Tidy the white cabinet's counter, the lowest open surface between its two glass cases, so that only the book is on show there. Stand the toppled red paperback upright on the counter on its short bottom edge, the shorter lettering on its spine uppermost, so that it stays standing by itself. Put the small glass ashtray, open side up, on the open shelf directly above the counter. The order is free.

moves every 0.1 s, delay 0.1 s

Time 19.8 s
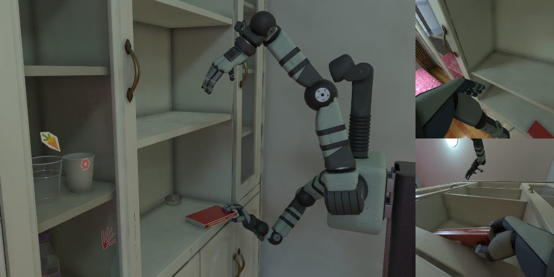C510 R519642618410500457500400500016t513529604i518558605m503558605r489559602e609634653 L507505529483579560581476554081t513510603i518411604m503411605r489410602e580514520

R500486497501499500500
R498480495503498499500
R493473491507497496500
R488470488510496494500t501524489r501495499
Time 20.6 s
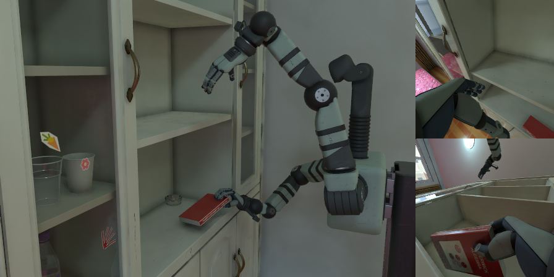C510 R510625611416522451488403478016t515530604i518558606m503558605r490557602e606613666 L507505529483579559581476554081t513510603i518411604m503411605r489410602e580514520

R480476487517497490500
R481476487517498490500
R482477487517498490500e489459498
R483477487517498491500
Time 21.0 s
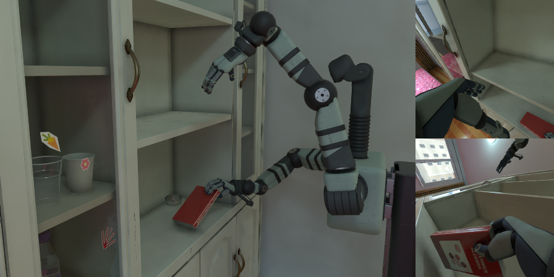C510 R501616606423547457475415454016t515530604i517558605m503558605r490557602e601594669 L507505529483579559581476554081t513510603i518411604m503411605r489410602e580514520

R484478487517498491500t498523489r500495498
R485479488517498491500
R486480489517499490500
R487481489517499490500
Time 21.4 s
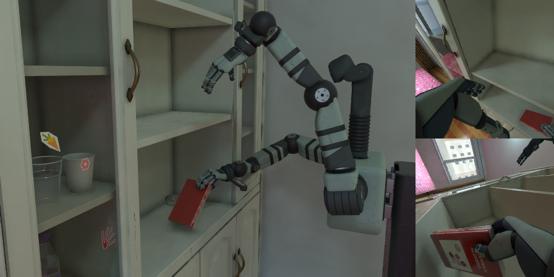C510 R494609601432566469465433434016t514529604i517558605m503558605r489557602e596576665 L507505529483579559581476554081t513510603i518411604m503411605r489410602e580514520

R489482489517500490500
R489483489517501490500
R491486489517501490500
R492489489517501490500
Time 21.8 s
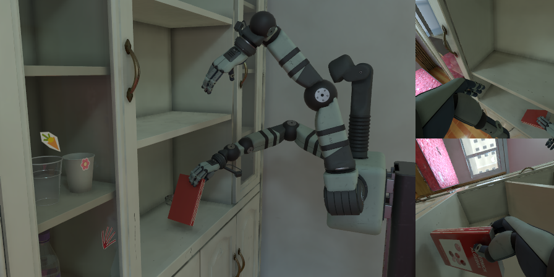C510 R489603597444582488457458420016t514529604i517558605m503558605r489557602e590560654 L507505529483579560581476554081t513510603i518411604m503411605r489410602e580514520

R492493490517502490500t498524490m501495499
R493497490517502491500
R495501491515502491500
R497503493512502492500
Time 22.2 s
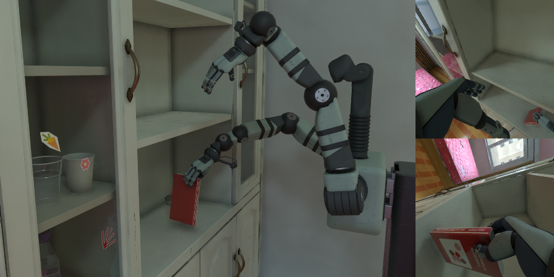C510 R486601594457590510450485414016t513529604i517557605m504558605r489557602e584550637 L507505529483579560581476554081t513510603i518411604m503411605r489410602e580514520

R499504495509502494500t500525489i500485495
R501503497506501496500
hold
hold
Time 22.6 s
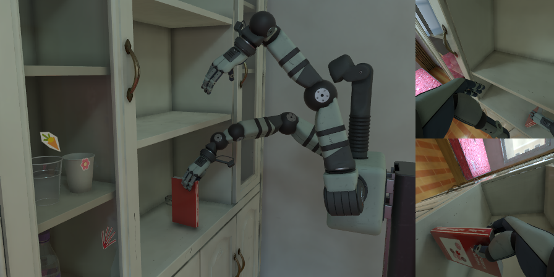C510 R485603592465591521448500415017t512528604i517557605m504558605r489557602e580548626 L507505529483579560581476554081t513510603i518411604m503411605r489410602e580514520

hold
hold
hold
R502499501
hold
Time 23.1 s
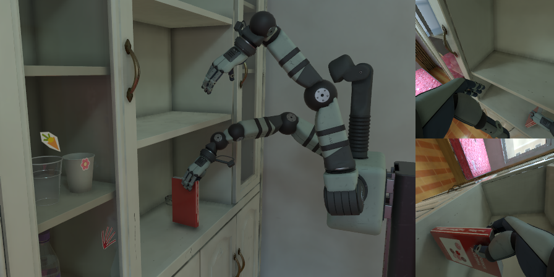C510 R485603592465591521448500415017t512528604i517557605m504558605r489557602e580548625 L507505529483579560581476554081t513510603i518411604m503411605r489410602e580514520

hold
hold
R502500500501500501500
R503502500501500502500
R503503500
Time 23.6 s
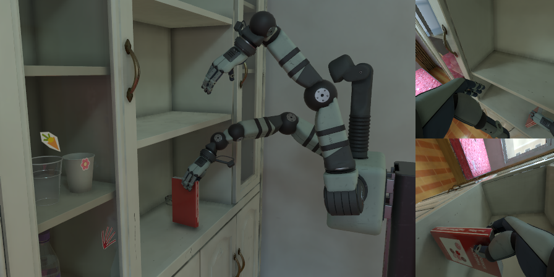C510 R485604593465591521448500415017t512528604i517557605m504558605r489557602e580548626 L507505529483579560581476554081t513510603i518411604m503411605r489410602e580514520

R503503500500500502500
R502504500
R502505500
R502505501
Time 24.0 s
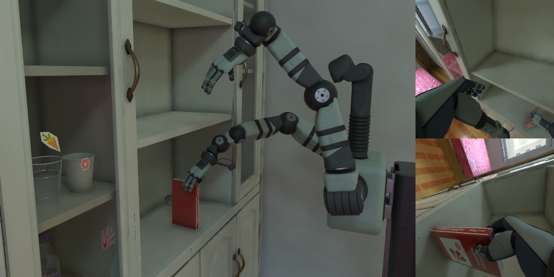C510 R485606592463590522448499415017t511528604i517557605m504558605r489557602e581548627 L507505529483579560581476554081t513510603i518411604m503411605r489410602e580514520

R502506501t504525489
R502505500
R502506500
R502498501
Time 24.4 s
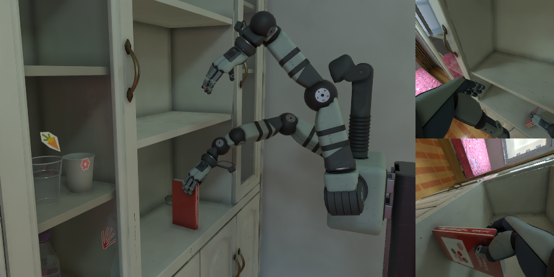C510 R485608593462590522448499415017t511528604i517557605m504558605r489557602e580549627 L507505529483579560581476554081t513510603i518411604m503411605r489410602e580514520

hold
hold
hold
hold
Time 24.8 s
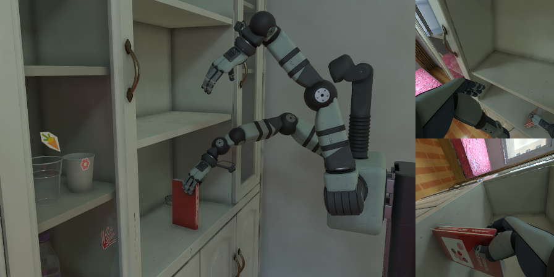C510 R485608593463590522448499415017t511528604i517557605m504558605r489557602e580549627 L507505529483579560581476554081t513510603i518411604m503411605r489410602e580514520

R501499500
Rt503517494i500490497m500497499r500497499
Rt501504499i500498500m500499500r500499500
Rt500499500i500501500m500501500r500501500
hold
Rt500500499i500501500m500501500r500501500
Rt500499500i500501500m500501500r500501500
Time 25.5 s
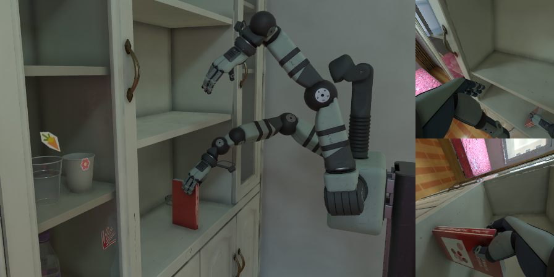C510 R485608593463590522448499415021t512526604i517559605m504559605r489558602e580549627 L507505529483579560581476554081t513510603i518411604m503411605r489410602e580514520

Rt500497500i500504500m500504500r500504500
Rt500489500i500507500m500507500r500507500
Rt501487500i500510500m500510500r500510500
Rt501486500i500511500m500511500r500511500
Rt501488500i500511500m500511500r500511500
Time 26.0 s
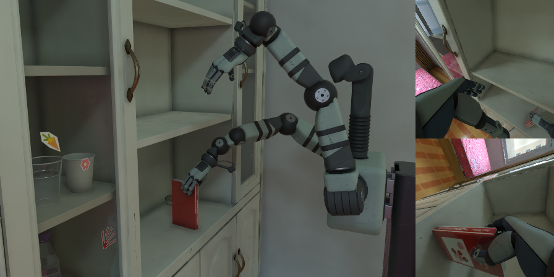C510 R485608593463590522448499415032t512520604i517565605m504564605r489564602e580549627 L507505529483579560581476554081t513510603i518411604m503411605r489410602e580514520

Rt500488500i500511500m500511500r500511500
Rt500491500i500507500
Ri500502500m500503500r501503500
Ri500499500m500499500r501499500
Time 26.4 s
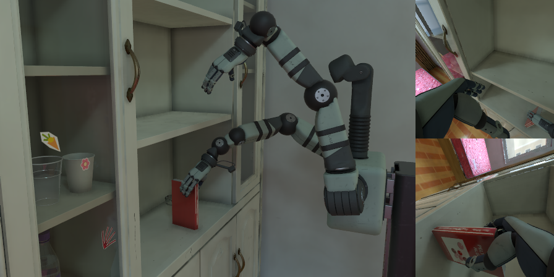C510 R485608593463590522448499415064t512503605i518580606m504579606r489579602e580549627 L507505529483579560581476554081t513510603i518411604m503411605r489410602e580514520

Ri500498500m500498500
R503499499i500498500r500499500
R505497498
R508493496
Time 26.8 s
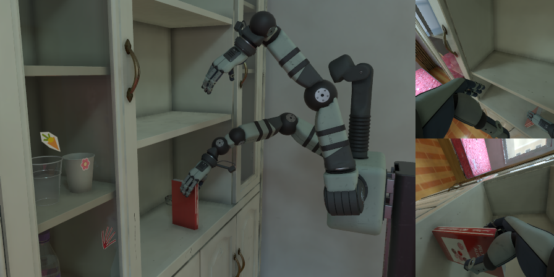C510 R485608592463590522448499415065t512501605i518578606m504578606r490578602e580549627 L507505529483579560581476554081t513510603i518411604m503411605r489410602e580514520

R513488493
R517485491
R518483490
R517485490
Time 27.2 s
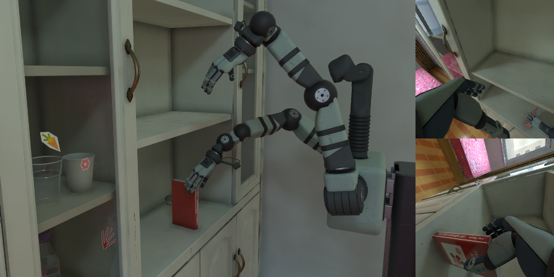C510 R490603589462590522448499415065t512501605i518578606m504578606r490578602e583544628 L507505529483579560581476554081t513510603i518411604m503411605r489410602e580514520

R513489493
R509493496
R504496499
R502498500
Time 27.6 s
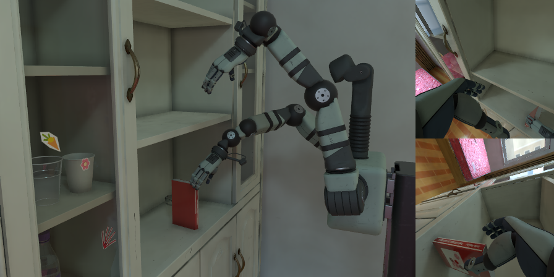C510 R495599586463590522448499415065t512501605i518578606m504578606r490578602e587540628 L507505529483579560581476554081t513510603i518411604m503411605r489410602e580514520

hold
hold
R502495501499502500500
R501491503497504501500
R500487507495507503500
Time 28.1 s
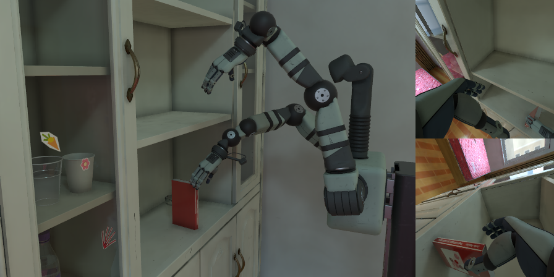C510 R495598586463590522447499415065t512501605i518578606m504578606r490578602e587540628 L507505529483579560581476554081t513510603i518411604m503411605r489410602e580514520

R498485512493510504500
R497484519492514505500
R495486524491516505500
R494491529491517504500
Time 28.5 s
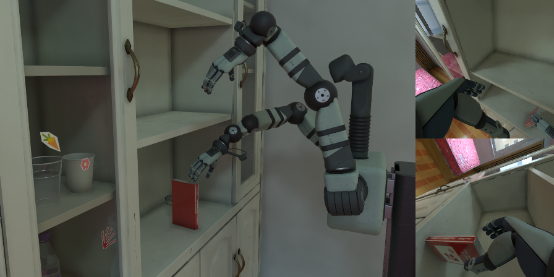C510 R493592591461590519436488424065t512501605i518578606m504578606r490578602e590538632 L507505529483579560581476554081t513510603i518411604m503411605r489410602e580514520

R492498532492518503500
R490505534492518503500e498511514
R489510535492518503500e496514514
R488515536493518502500e494515511
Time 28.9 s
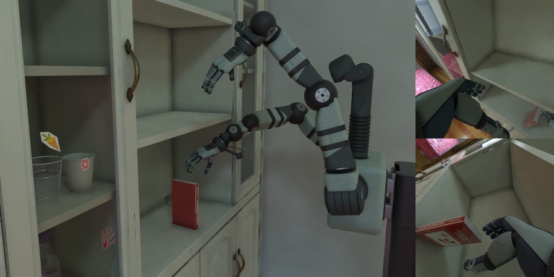C510 R490591604461590518420476445065t512501605i518578606m504578606r490578602e591540638 L507505529483579560581476554081t513510603i518411604m503411605r489410602e580514520

R487518536493518502500
R485521536493518502500
R485525535492518502500
R484527533492518501500
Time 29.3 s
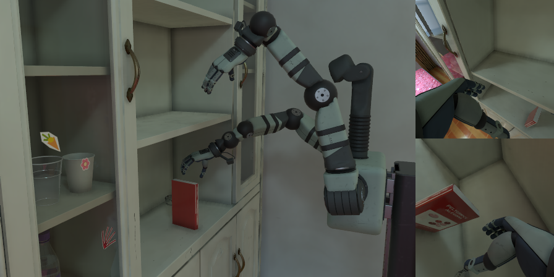C510 R484599619463591518409469471065t512501605i518578606m504578606r490578602e589547642 L507505529483579560581476554081t513510603i518411604m503411605r489410602e580514520

R484529533493519501500
R485530532493519502500
R486530531493518503500
R488530532493518503500
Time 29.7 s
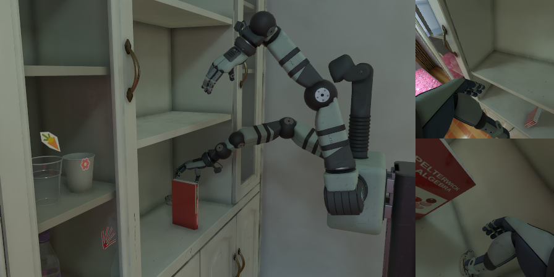C510 R476611634467593517406466500065t512501605i518578606m504578606r490578602e583556642 L507505529483579560581476554081t513510603i518411604m503411605r489410602e580514520

R489529531493518503500
R491526528494516503500
R494522523495514503500
R497516516496510503500
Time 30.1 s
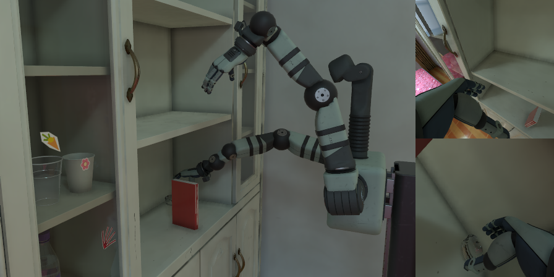C510 R471622645467593516410464525065t512501605i518578606m504578606r490578602e577568640 L507505529483579560581476554081t513510603i518411604m503411605r489410602e581514520

R499510510498507502500
R500504505499503501500
hold
hold
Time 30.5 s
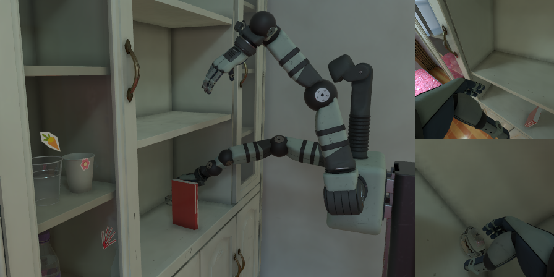C510 R469629651466593515415463538065t512501605i518578606m504578606r490578602e575574638 L507505529483579560581476554081t513510603i518411604m503411605r489410602e581514520

hold
hold
hold
R502498499
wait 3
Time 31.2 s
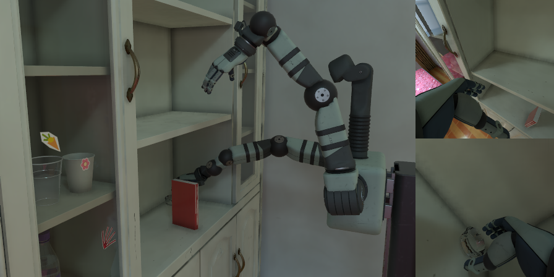C510 R469629651466593515415463538065t512501605i518578606m504578606r490578602e575574638 L507505529483579560581476554081t513510603i518411604m503411605r489410602e581514520

R501501500t500503500i500497500m500497500r500497500
R501503501t500507500i500494500m500493500r500493500
R501504501t500510500i500491500m500491500r500490500
R500504502t500504500i500499500m500499500r500495500
R500504501t501518498i500491499m500495499r500496500
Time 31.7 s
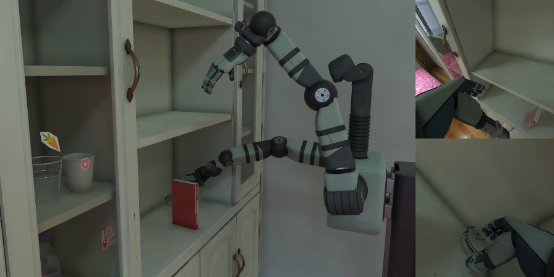C510 R469630652466593515415463538053t512507605i517572606m504572606r490571602e575575638 L507505529483579560581476554081t513510603i518411604m503411605r489410602e581514520

R501505501t500501500i500498500m500497500
R501505500t501500500i500499500m500498500
R501505500t500496500i501500500m500498500
R501505500t500499500i500499500
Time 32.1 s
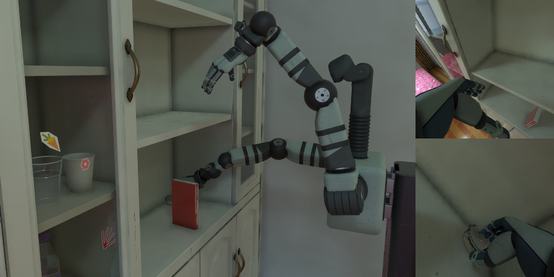C510 R469632652466593515415463538042t513513604i517568605m504568605r490568602e574577637 L507505529483579560581476554081t513510603i518411604m503411605r489410602e581514520

R502505500
R502505500
R501505500
R501505500
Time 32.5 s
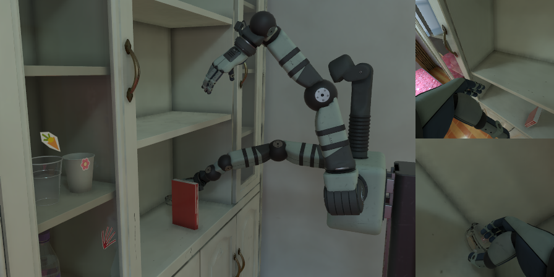C510 R468635652466593515415463538042t513512604i518567605m504567605r490568602e574578637 L507505529483579560581476554081t513510603i518411604m503411605r489410602e581514520

R501504500
R502504500
R502505500
R502505501
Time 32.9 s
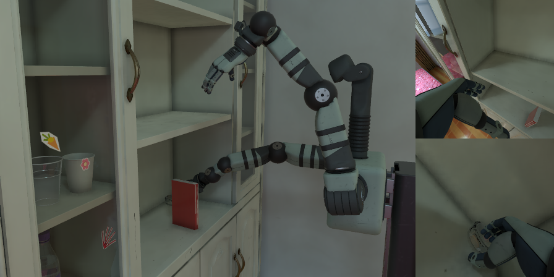C510 R468637652466593515415463538042t513512604i518567605m504567605r490568602e573580636 L507505529483579560581476554081t513510603i518411604m503411605r489410602e581514520

R502505500
R502499500
hold
hold
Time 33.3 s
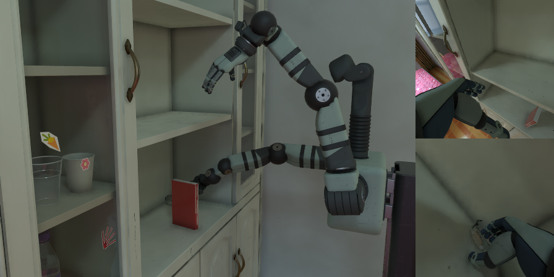C510 R468638652466593515415463538041t513513604i518567605m504567605r490568602e573581636 L508505529483579560581476554081t513510603i518411604m503411605r489410602e581514520

hold
Rt500499500
hold
Rt500501500i500499500m500499500r500499500
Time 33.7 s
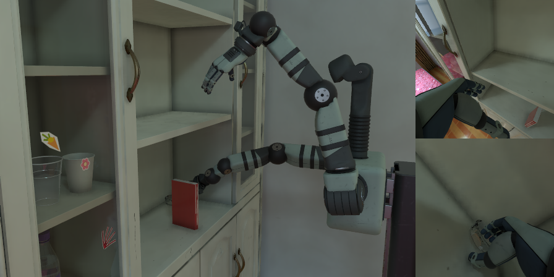C510 R468638653466593515415463538042t513513604i518567605m504567605r490568602e573581636 L507505529483579560581476554081t513510603i518411604m503411605r489410602e581514520

Rt500505500i500495500m500495500r500495500
hold
Rt500504500i500495500m499495500r500495500
Rt500504500i500495500m499495500r500495500
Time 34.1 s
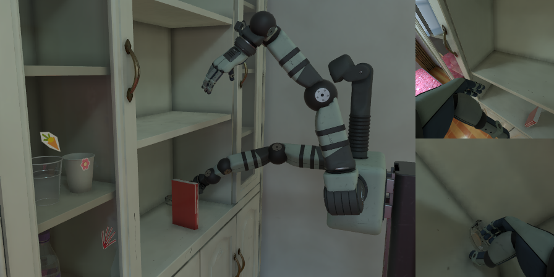C510 R468638653466593515415463538034t513516604i517563605m504563605r490563602e573581636 L507505529483579560581476554081t513510603i518411604m503411605r489410602e581514520

Ri500495500m500495500r500495500
Rt500504500i500495500m500495500r500495500
Rt500504500i500494500m500495500r500495500
Rt500504500i500494500m500495500r500495500
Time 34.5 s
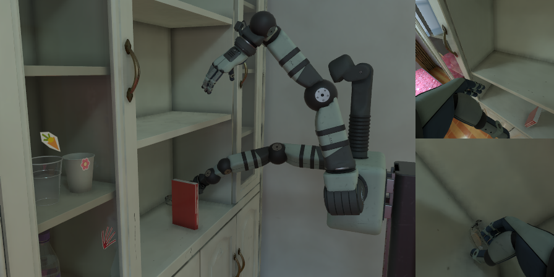C510 R468638653466593515415463538024t513520604i517556605m503557605r490557602e573581636 L507505529483579560581476554081t513510603i518411604m503411605r489410602e581514520

Rt500504500i500494500m500495500r500499500
Rt500504500i500494500m500495500
Rt500504500i500494500m500495500
Rt500504500i500494500m500495500
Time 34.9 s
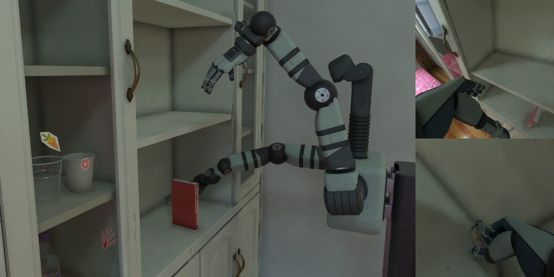C510 R468638653466593515415463538013t513525604i517549606m503550605r490556602e573581636 L507505529483579560581476554081t513510603i518411604m503411605r489410602e581514520

Rt500505500i500499499m500495500
Rt499505500i500500499m500495500
Rt500501500i500497499m500498500
Rt500507497i500491498m500498498r500498499
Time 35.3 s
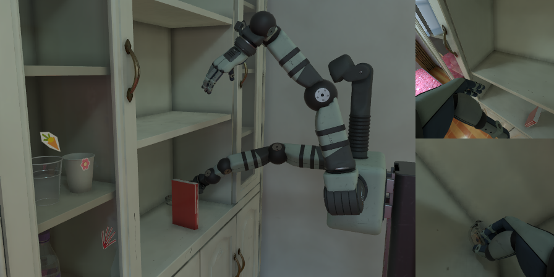C510 R468638653466593515415463538006t513528605i518548605m503546606r490556602e573581636 L507505529483579560581476554081t513510603i518411604m503411605r489410602e581514520

Rt501514494i499488496m501496497
Rt501515494
Rt501515495i499490496m500496498
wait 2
R503497499
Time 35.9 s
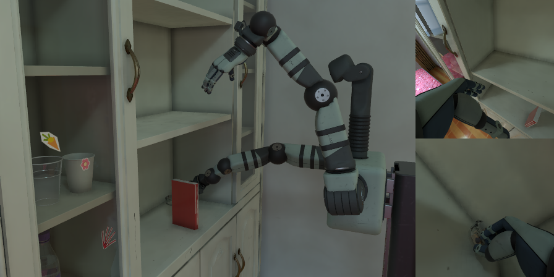C510 R468638653466593515415463538004t513529604i518546606m503546605r490555602e573581636 L507505529483579560581476554081t513510603i518411604m503411605r489410602e581514520

R505494498
R507488497
R510482495
R514474490
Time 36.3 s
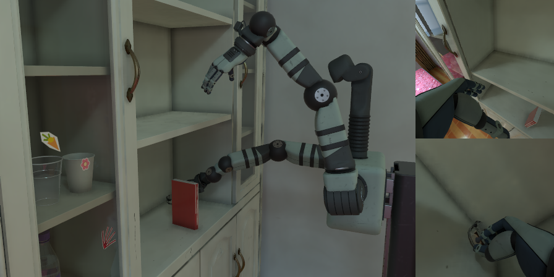C510 R469635652466593515415463538004t513529604i518546606m503546605r490555602e574578637 L507505529483579560581476554081t513510603i518411604m503411605r489410602e581514520

R518468485500499500500t502516494i499489496
R522462480500498500500t502518493i499488495m501495498
R526460477500498500500t502520492i499486494m501494497r500498500
R529459476500497500500
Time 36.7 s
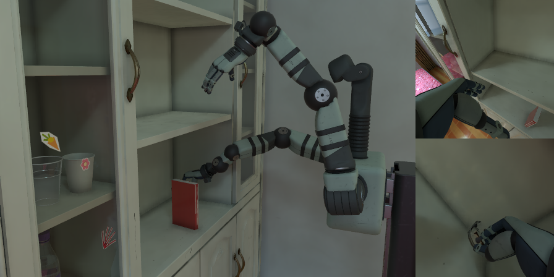C510 R477622645466593515415463537004t513529604i517546606m503546605r490555602e579566642 L507505529483579560581476554081t513510603i518411604m503411605r489410602e581514520

R531458475500497500500
R533458475500496500500r500497499e521472508
R533460476500495500500
R534460477500495500500
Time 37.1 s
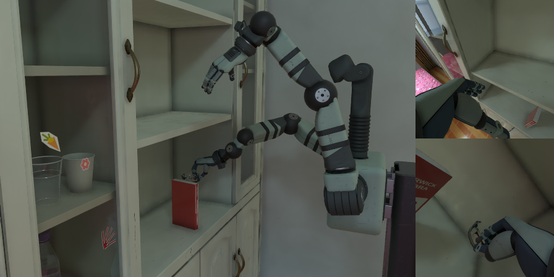C510 R488607636465593513413462533003t513529604i517546606m504545605r490554602e588551646 L507505529483579560581476554081t513510603i518411604m503411605r489410602e581514520

R535460477500494499500
R536460478500494499500
R536460478500494500500
R536460479500494500500
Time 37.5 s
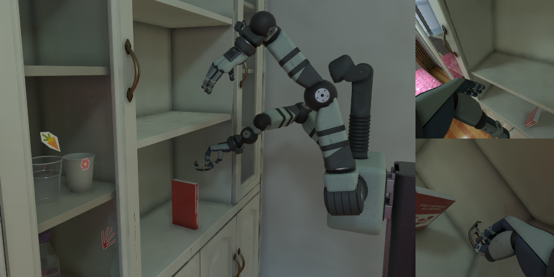C510 R504589625464593510411463525003t513529604i517546606m504545605r490553602e599540648 L507505529483579560581476554081t513510603i518411604m503411605r489410602e580514520

R536460480500493499500e526483504
R535459481500493499500
R534458482500493500500
R532456483500493500500
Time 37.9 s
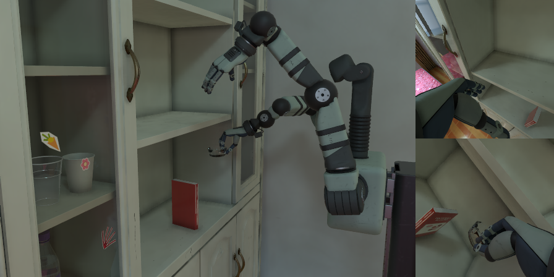C510 R518572617464593507409463516003t513529604i517546606m504545605r490553601e611532649 L507505529483579560581476554081t513510603i518411604m503411605r489410602e580514520

R530454485500492500500
R526452487500492499500
R521450491500493500500
R512450496500494500500
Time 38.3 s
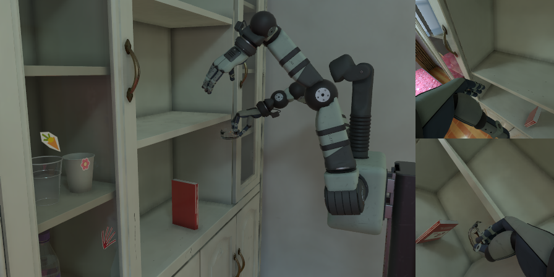C510 R530553611463593503407463506003t514529604i517546606m504545605r490553601e623526648 L507505529483579560581476554081t513510603i518411604m503411605r489410602e580514520

R503451502500494500500e503494491
R491456508499495501500
R482464514
R473474520500500500500
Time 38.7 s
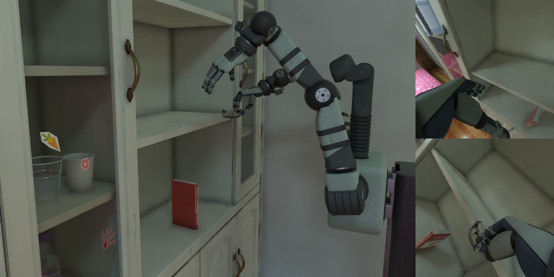C510 R529533612463593499407463499003t514530604i517546606m504545605r490553601e625523644 L507505529483579560581476554081t513510603i518411604m503411605r489410602e580514520

R467482523
R462492525501502500500
R461498527501504500500
R463503526500504501500
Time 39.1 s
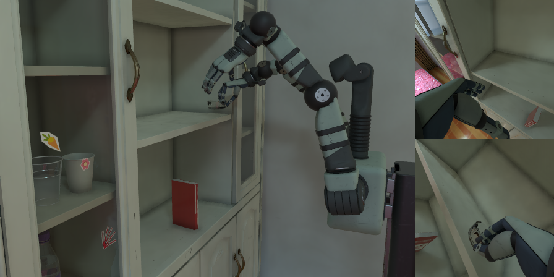C510 R514527623464593500407464500003t514530604i517546606m504545605r490553601e616522636 L507505529483579560581476554081t513510603i518411604m503411605r489410602e580514520

R469505523500503501500
R478505517t500519492m500495498r500499500
R487503510500501501500
R495501504
